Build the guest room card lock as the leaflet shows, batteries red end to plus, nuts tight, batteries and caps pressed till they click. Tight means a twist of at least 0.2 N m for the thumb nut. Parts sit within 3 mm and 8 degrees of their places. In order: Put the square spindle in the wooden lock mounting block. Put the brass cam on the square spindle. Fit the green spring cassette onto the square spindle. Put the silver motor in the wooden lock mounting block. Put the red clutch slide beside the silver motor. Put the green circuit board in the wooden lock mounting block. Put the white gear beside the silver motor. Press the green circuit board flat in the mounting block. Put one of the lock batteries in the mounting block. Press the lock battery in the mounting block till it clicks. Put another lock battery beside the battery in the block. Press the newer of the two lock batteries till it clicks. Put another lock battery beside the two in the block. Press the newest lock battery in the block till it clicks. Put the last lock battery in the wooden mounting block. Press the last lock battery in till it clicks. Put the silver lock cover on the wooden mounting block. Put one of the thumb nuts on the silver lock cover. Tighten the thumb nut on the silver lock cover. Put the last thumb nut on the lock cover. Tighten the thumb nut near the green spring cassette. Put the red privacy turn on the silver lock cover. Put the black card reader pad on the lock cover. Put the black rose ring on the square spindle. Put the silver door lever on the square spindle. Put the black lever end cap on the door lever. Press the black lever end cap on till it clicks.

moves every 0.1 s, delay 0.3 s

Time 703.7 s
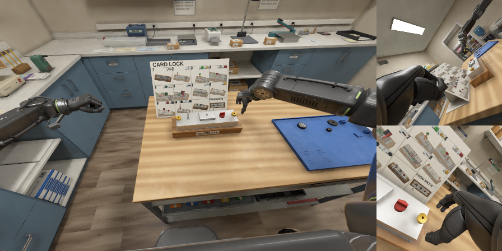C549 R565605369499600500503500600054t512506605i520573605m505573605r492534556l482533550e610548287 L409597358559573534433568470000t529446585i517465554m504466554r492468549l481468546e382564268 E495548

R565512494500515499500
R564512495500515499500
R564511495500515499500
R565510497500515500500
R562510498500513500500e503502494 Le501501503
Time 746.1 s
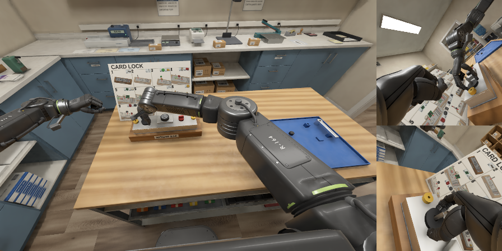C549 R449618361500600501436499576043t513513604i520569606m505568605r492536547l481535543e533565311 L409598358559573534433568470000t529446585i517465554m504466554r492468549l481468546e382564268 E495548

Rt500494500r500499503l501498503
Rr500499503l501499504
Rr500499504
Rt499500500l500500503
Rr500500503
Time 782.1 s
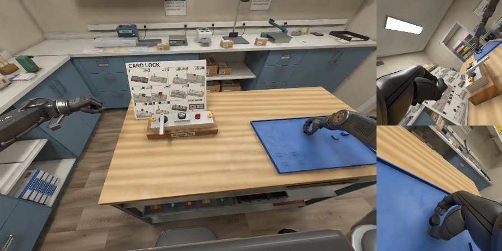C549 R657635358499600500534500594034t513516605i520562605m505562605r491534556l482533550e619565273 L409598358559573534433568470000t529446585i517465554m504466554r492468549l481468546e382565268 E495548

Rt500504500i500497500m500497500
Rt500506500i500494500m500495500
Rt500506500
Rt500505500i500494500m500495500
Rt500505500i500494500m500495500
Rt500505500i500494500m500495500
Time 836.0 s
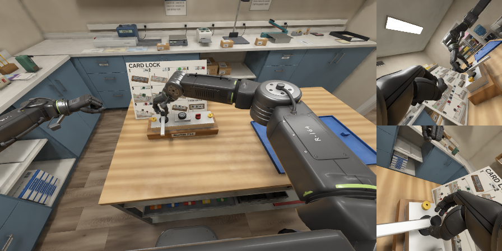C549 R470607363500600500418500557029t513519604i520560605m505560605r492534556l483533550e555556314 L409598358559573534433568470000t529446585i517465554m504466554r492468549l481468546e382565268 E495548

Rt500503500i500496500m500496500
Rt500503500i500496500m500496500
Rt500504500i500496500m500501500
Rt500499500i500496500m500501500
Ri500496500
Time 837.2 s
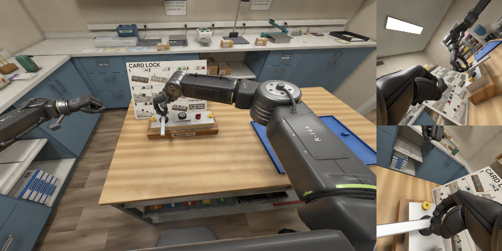C549 R470607363500600500418500557016t513524604i520550605m505554605r492534555l483533549e555556314 L409598358559573534433568470000t529446585i517465554m504466554r492468549l481468546e382564268 E495548

R500499500m499494498r500500498l500500498
Rt500510497i499495498r500500498
R500499501r500500498l500501498
R500499501
R499499500r500500498l500501498
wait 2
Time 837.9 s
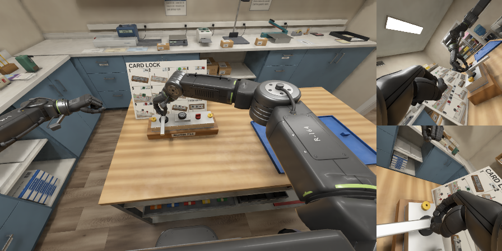C549 R469607363500600500418500557014t512525604i519549605m505554605r492533550l482533545e554556314 L409598358559573534433568470000t529446585i517465554m504466554r492468549l481468546e382564268 E495548

R501499499i500496499r500501499l500501499
hold
hold
hold
Rt500509498r499501499
hold
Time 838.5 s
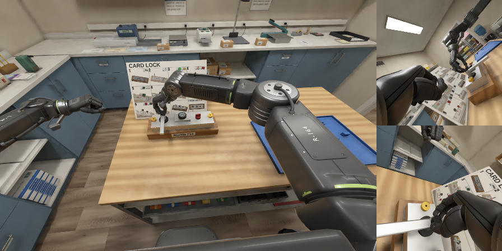C549 R469607363500600500418500557014t512525604i520549605m505554605r492534548l482535543e554556314 L409598358559573534433568470000t529446585i517465554m504466554r492468549l481468546e382565268 E495548

R501498498
hold
R501498499
hold
R502497499
R502497499
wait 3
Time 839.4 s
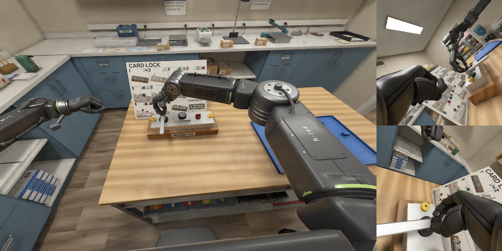C549 R469607363500600500418500557014t512525604i520549605m505554605r491535547l482535543e554556314 L409598358559573534433568470000t529446585i517465554m504466554r492468549l481468546e382564268 E495548

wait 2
R501499498
hold
R501500498
R500500498
hold
R500501498i499498499r500501500
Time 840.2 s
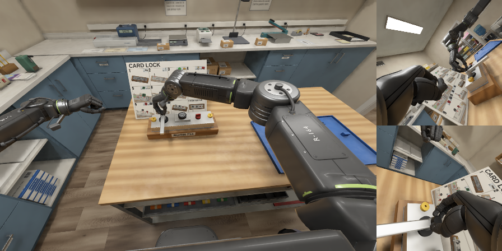C549 R469607363500600500418500557014t512525604i520549605m505554605r491535547l482535543e554555314 L409598358559573534433568470000t529446585i517465554m504466554r492468549l481468546e382564268 E495548

hold
hold
hold
hold
hold
R501500499
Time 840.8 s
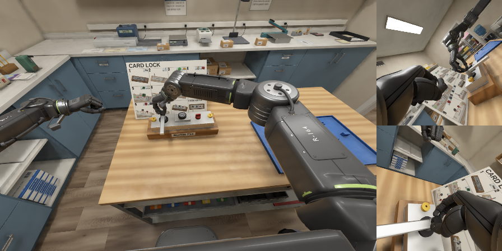C549 R469607363500600500418500557014t512525604i520549605m505554605r491536547l482535543e554556314 L409598358559573534433568470000t529446585i517465554m504466554r492468549l481468546e382565268 E495548

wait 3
Rt500507498i500498500m500495498
Rt500502499i500499500m500498499
Rt500499500i500501500m500501500
Rt500499500
Rt500498500i500502500m500502500
Rt500498500i500503500m500503500
Rt500495500i500508500m500506500r500499501l500499501
Rt500490500i500514500m500511500r500499504l500500502
Rt501485500i500518500m500515500r500499503l500499503
R502499498t501483500i500519500m501517500r500499506l501498505
Rt500482500i500516500m501518500r500499504
Rt500482499i500518500m500517500r500499504l500500502
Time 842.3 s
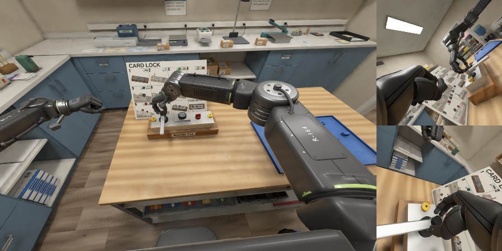C549 R469607363500600500418500557029t512518604i520558605m505562605r491535548l481535544e553556314 L409598358559573534433568470000t529446585i517465554m504466554r492468549l481468546e382564268 E495548

Rr500500502l500500501
Rt500493499i500507499m500506500l500500501
Rl501499502
Rl500500501
hold
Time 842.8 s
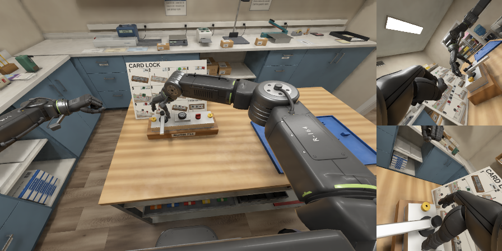C549 R469607363500600500418500557081t512492604i520588605m505588605r491533555l482533548e554556314 L409598358559573534433568470000t529446585i517465554m504466554r492468549l481468546e382565268 E495548

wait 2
R501497499
R501496499
R501494499
R501492499
R502488499
R502483499
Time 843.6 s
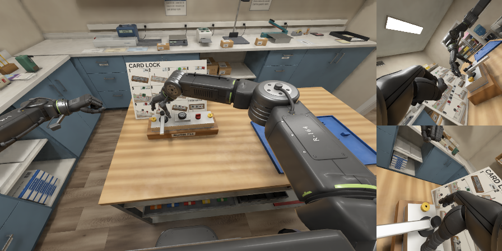C549 R469607363500600500418500557081t512489603i520589604m505590606r491534555l482533550e554556314 L409598358559573534433568470000t529446585i517465554m504466554r492468549l481468546e382565268 E495548

R501480499e497488500
R501478498500501500500
R505477495500502500500
R510475492500504500500
R514474489500505500500
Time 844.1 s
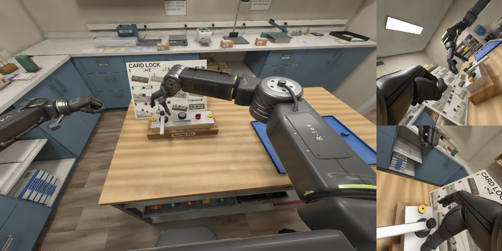C549 R469601363500600500418500557081t512489603i520589604m505590606r491534555l482533550e554553314 L409598358559573534433568470000t529446585i517465554m504466554r492468549l481468546e382564268 E495548

R515474487500506500500
R518478484500507500500
R520482482500507500500
R524486480499508500500
R526487480499508500500
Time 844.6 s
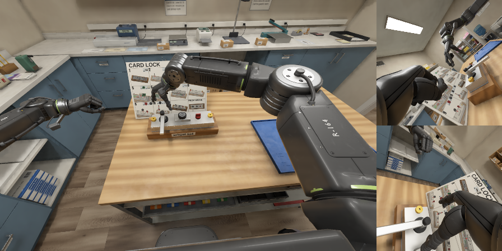C549 R472591360500600500422500562081t512489603i520589604m505590606r491534555l482533550e558546313 L409597358559573534433568470000t529446585i517465554m504466554r492468549l481468546e382564268 E495548

R525488481499507500500
R522489483500506500500e520488493
R517491486500504500500
R513493490500503500500
R509495494499502500500
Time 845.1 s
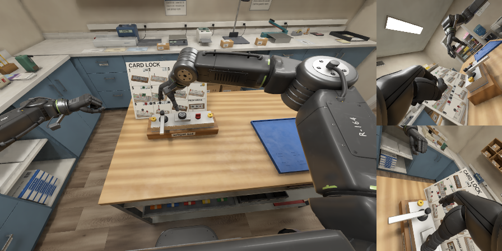C549 R480586353500600500428500570081t512489603i520589604m505590606r491534555l482533550e569541311 L409597358559573534433568470000t529446585i517465554m504466554r492468549l481468546e382564268 E495548

R506497496499502500500
hold
hold
hold
hold
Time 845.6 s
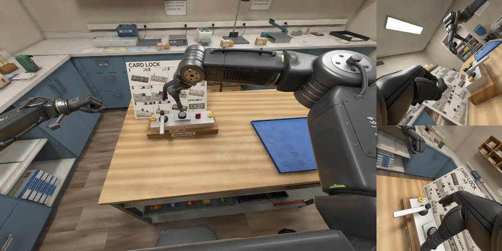C549 R485583350500600500432500573081t512489603i520589604m505590606r491534555l482533550e574538309 L409597358559573534433568470000t529446585i517465554m504466554r492468549l481468546e382564268 E495548

Lt499504505i500504510m500501504r500500501
Lt498518514i500499533m500500519r500503510l501502504
Lt492544520i502475549m499478544r499494537l501502522
Lt487554514i504446540m499450546r498462551l498483541
Lt488546504i502448518r498441540l494450537
Lt490527497i498470501m500468508r499448516l493447519
Li498488497m500483500l497461499
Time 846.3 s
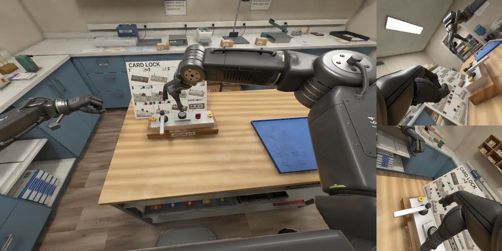C549 R486583350500600499432500574081t512489603i520589604m505590606r491534555l482533550e574538309 L409597358559573534433568470000t527463600i517465587m504466576r492472563l483471553e382564268 E495548

Lr500491498l500485495
Lt499502499l501493497
hold
Lr500499500l500498499
hold
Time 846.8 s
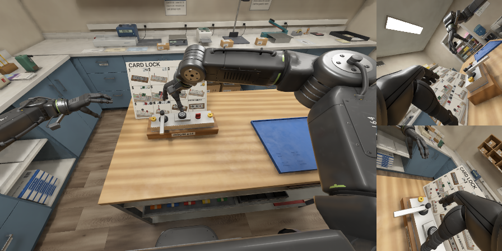C549 R486583350500600499432500574081t512489603i520589604m505590606r491534555l482533550e574538309 L409597358559573534433568470081t513509603i518412604m503412606r490412603l476416588e382564268 E495548

hold
hold
hold
hold
hold
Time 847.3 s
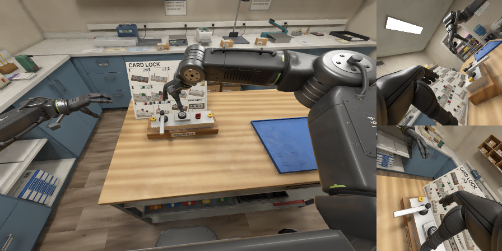C549 R486583350500600499432500574081t512489603i520589604m505590606r491534555l482533550e574538309 L409597358559573534433568470081t513510603i518411604m503410606r490410602l476412586e382564268 E495548

hold
hold
hold
hold
hold
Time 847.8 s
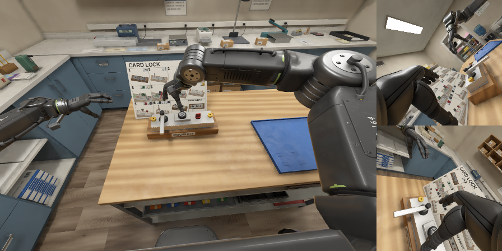C549 R486583350500600499432500573081t512489603i520589604m505590606r491534555l482533550e574538309 L409597358559573534433568470081t513510603i518411604m503410606r490410602l476412586e382564268 E495548

done
